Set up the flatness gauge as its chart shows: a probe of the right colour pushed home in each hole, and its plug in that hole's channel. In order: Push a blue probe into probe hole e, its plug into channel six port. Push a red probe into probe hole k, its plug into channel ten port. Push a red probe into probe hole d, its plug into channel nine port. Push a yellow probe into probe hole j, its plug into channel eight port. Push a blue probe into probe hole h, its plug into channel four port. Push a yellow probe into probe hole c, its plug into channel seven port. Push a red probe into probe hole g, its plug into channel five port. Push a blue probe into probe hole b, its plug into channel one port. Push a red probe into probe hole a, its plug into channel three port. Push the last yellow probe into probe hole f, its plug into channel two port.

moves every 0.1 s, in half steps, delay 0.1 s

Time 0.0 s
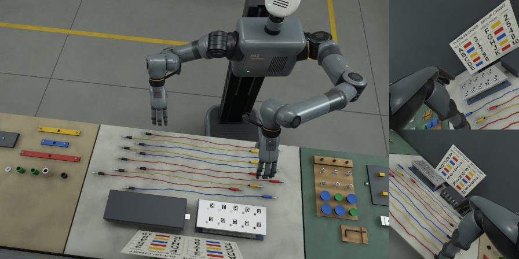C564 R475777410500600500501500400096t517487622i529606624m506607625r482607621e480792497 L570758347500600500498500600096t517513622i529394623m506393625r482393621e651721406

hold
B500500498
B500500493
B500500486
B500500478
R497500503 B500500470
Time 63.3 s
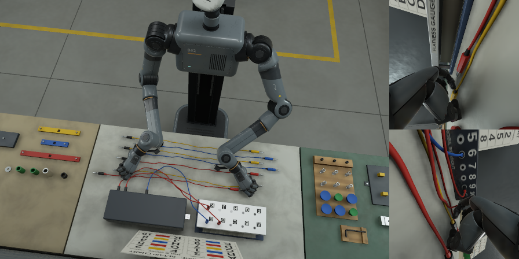C564 R420846365427569496486480403013t518526607i526567609m506544575r487541567e451812479 L582846346572569500482519596013t517474607i526433609m506456575r487460566e609794426

hold
Ri500495500 Li500505500
Ri500495500 L500502500i499505500
Rt500501500i500495500 Lt500499500
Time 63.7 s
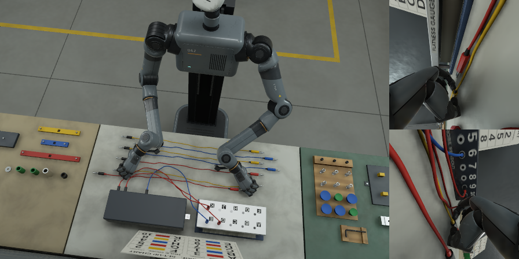C564 R420846365427569496486480403005t518531608i525560609m506544575r487541567e451812479 L582847346572569500482520596005t517469607i525440609m506456575r487460566e609794426

Rt500502500i500495500 Lt500498500i499505500
R500502500t500499500i500499500 Lt500499500i500501500
R500504500t500502499i500497498r500500499 L501504501t501499499i500502499
R500506500t500505498i499495497m500500497r500500497 L501506501501500501500t501497498i500503498m500500498r500500498
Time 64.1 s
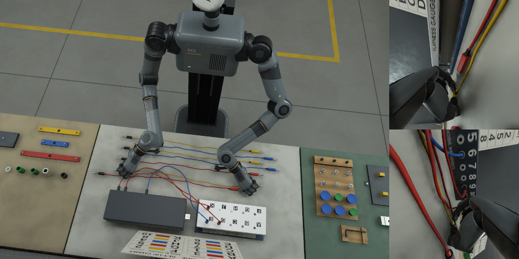C564 R420846365427569496486480403003t517531608i525557609m506544575r487541567e451812479 L582846346572569500482520596003t517468608i525442609m506456575r487460566e609794426

R500508500t501507498i500493497 Lt501495497i500505497m500500497r500500497
Rm500500497r500500497 L499504501t501495498
Rt501506498m500500497r500500497 Lt501495499i500506498m500500497r500500497
Rm500500497r500500497 Lm500500497r500500497
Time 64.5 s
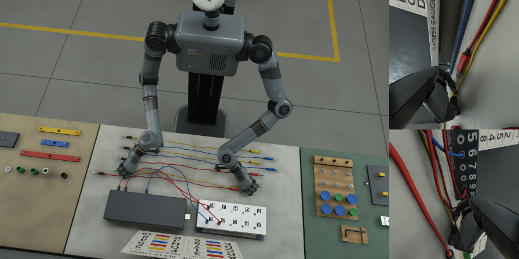C564 R420846365427569496486480403002t517532607i525557609m506544572r487541564e451812479 L582847346572570500481519596002t517467606i525442608m506456572r487460564e610794426

Rm500500497r500500497 Lm500500497
Rm500500497r500500497 L500506500t501495498m500500497r500500497
Li500507497m500500497
Rm500500497r500501497
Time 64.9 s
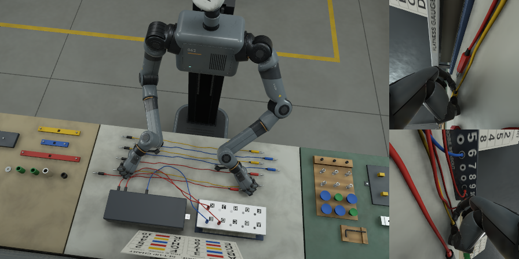C564 R420846365427569496486480403002t517532607i525557609m506544568r487541560e451812479 L582847346572570500481520596002t517467607i525443609m506456568r487460560e609794426

Lm500500497r500499498
R500502500t501509497i499491496m500500497 L500500500t501492497i499509496m500500497r500499498
R500492500503498500500t502509496i499491495m500501498r500501499 L500490500500500500500
R501476499503494500500m500501498 L496470496500498506500t501491497i499509495m500499498r500499499
R503456497503486503500t502510496i499490494r500501499 L488448490497498514500t501494498i499507496r500499499
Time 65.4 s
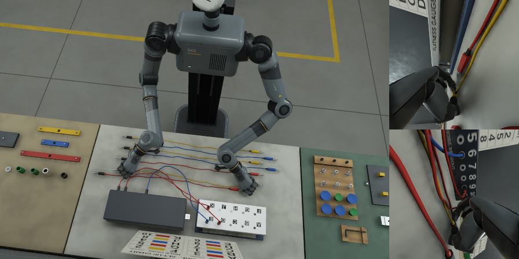C564 R421846365428569496486480403001t516533607i525556609m506544564r487542557e451812479 L582846346571570500481519596001t517467607i525443609m506456564r487459558e610794426

R509450495505476506500 L475436482492496527500t502496499i500504498
R514458492510464507500 L464436473490492539500
R517470489511456509500 L457442466490490548500m500500501
R519480488512452510500 L455450463488490552500i500505497e493498493
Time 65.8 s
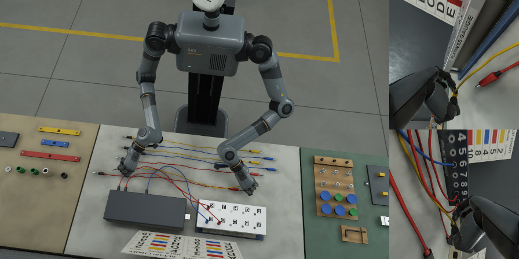C564 R423837363427567487504485401001t516533607i525556609m506545563r486543556e446811482 L577834343557582499474519595002t517467607i525443609m506455563r486458557e611792426

R520486487511452509500 L456458464487492550500
R520490487511452509500 L456462464485492552500
R520494489511454509500 L456466464487490553500t501496498
R520496489512452508500 L455468463488490552500t501495498i500506497
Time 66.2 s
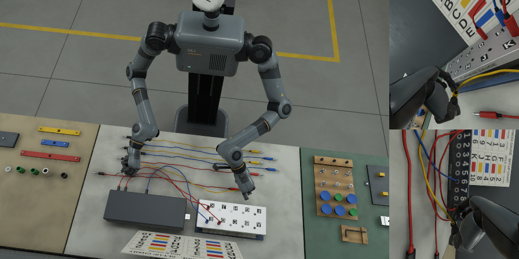C564 R427833360430563467539495408001t515533607i525556609m506545563r486543556e434806484 L566825334522597493461515591002t517468607i525443609m506455564r486458557e609793425

R520496487514452509500 L455470463487492550500t501494498i500507496
R519498485514452509500 L455470463485492552500t501493497
R520498487512452508500 L456472464487490553500t501492497i499508495e481512504
R520500487512452508500 L456474464488490552500t501491496i499509494m500500499r500499500
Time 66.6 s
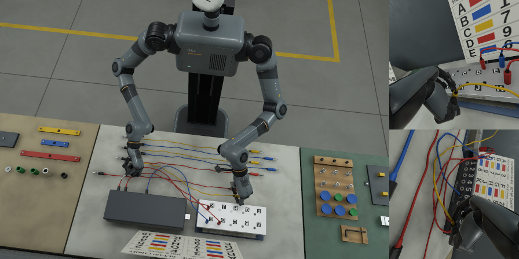C564 R432832356440562450568507427001t515533607i525556609m506545563r486543556e419795482 L554818326484598485451506587002t517467607i525443609m506455564r486458557e604796425

R520502484512452508500 L456476464487490550500t502491497
R519506482512452508500 L456480464487492550500i499510494
R514514479512458508500 L460492469488492546500t503491497
R509524475511466506500 L468504475489492538500
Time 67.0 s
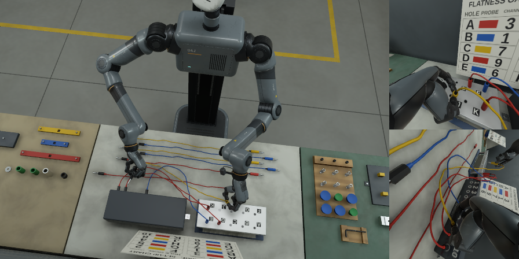C564 R437833353456564437588518457001t515533607i525556609m506545563r486543556e406778473 L543813318451583475445492583002t516467607i525443609m506455563r486457557e598798426

R507524475507476505500 L478514482492494527500
R502520482 L489516491
R502514490501496499500 L496512498498500504500t502494498i499507496
R502506496 Lt502496499i500505497
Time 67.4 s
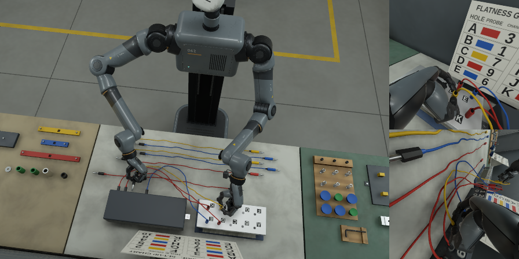C564 R438837347465566433594523474001t515533607i525556609m506545563r486543556e404770463 L538814314436571469444485582002t516467607i525443609m506455563r486457557e594801428

Lm500500501
hold
Lr500501500
R499498499 L500504500
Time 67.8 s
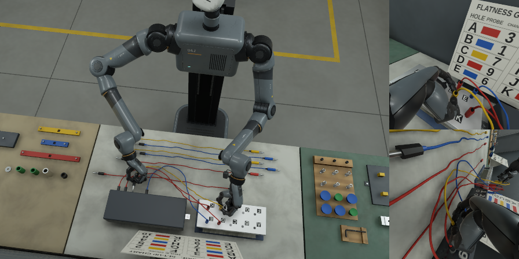C564 R438838347466566433594523474001t515533607i525556609m506545563r486543556e405770462 L537815314436570469444485582002t516467608i525443609m506455564r486457557e594801428

R499496493497502500500 L501508499500500503500
R498496489 L503512500
R498498486 L501514501500498503500
R499498484 L500514500
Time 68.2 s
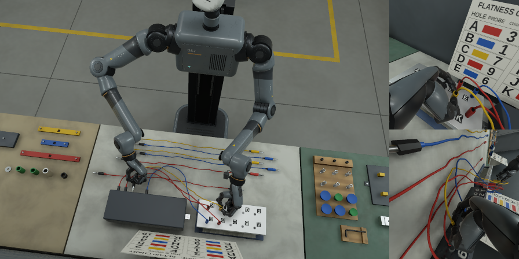C564 R438838346465565433594522473001t515533607i525556609m506545563r486543556e405770462 L538817314435569469445485582002t516468608i525443609m506455564r486458557e594802428

R500500489 L500512500
R499500493 L500508500
hold
hold
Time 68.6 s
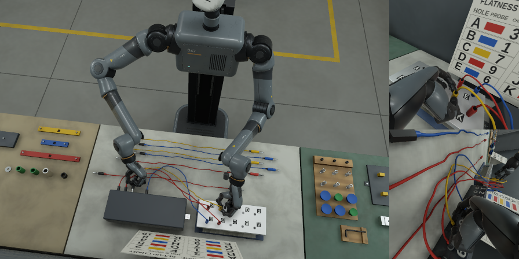C564 R437838343465565433594522473001t515533607i525556609m506545563r486543556e406770459 L538819314434569468444484581002t517468608i525443609m506455564r486458557e593802429

hold
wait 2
Lt501494498i499507496
R499500499 Lt502493498
Lt502492497i500508495r500499500
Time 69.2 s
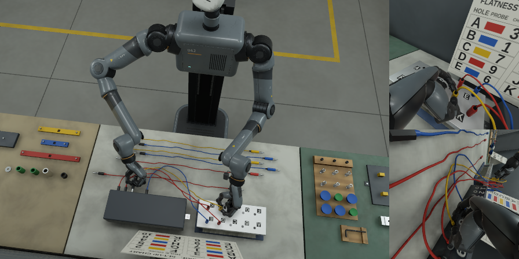C564 R437838343465565433594522473001t515533607i525556609m506545563r486543556e406770459 L538819314435569468444484581002t517468608i525443609m506455564r486458557e593802429

Lt502491497i499509495
R500500500 Lt502490496i499510494m500500499
R500500500499502501500t504512495i499488493 Lt502488495i499512493m500501500
R502500496497500500500t505518491i499482488m500500501r500500501 L500504500t504481491i499518488r500501501
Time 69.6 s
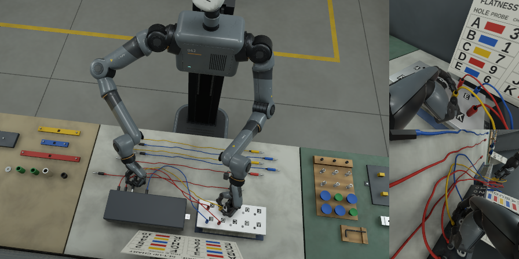C564 R437838343465565433594522473001t515533607i525556609m506545563r486543556e406770459 L538819314435569468444484581002t517467608i525443609m506455564r486457557e593802429

R502500490496498501500t505522488i498479484 L500508500t504478488i498521485r500501500
R500500489494498500500i498478483 L500510500t505477488i499521484
R499500487494498500500t506523487r500500499 L500512500t505477487m500499500r500500499
R499500484493496501500m500500499r500500499 L500514497
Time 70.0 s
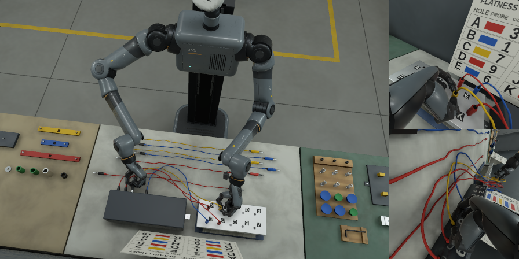C564 R437838342465563430594521473001t515533607i525556610m506545564r486543557e406772459 L538819314434568468444485582001t516467608i525444610m506456564r487458557e593802429

R502500482 L502514496
R503500486497498500500 L503510497
R500498489 L503510497
R500500489 L502510496
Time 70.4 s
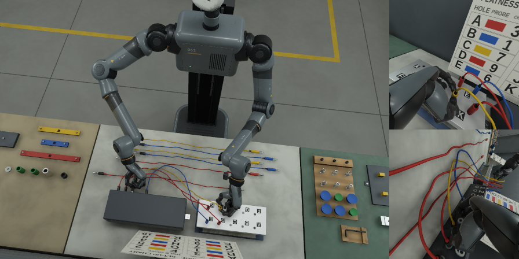C564 R437838340466561428594521474001t515533607i525556610m506545563r486543556e407772459 L538821314434568468444484582001t515467607i525444610m506455564r486458556e593803430

hold
hold
R501500486 L502514496e506498500
R501500483 L502518496
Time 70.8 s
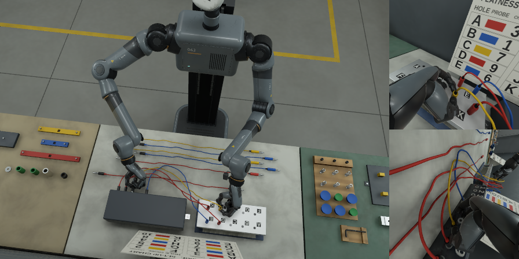C564 R437838340466561428594521474001t515533607i525556610m506545563r486543556e407772459 L537821314434568468444485582001t515467607i525443610m506455564r486458556e593803430

R499500482 L502520496
R499500479 L500522494
R498500474 L500526494
R498500472 L500528494t506478488i498522483m500500499
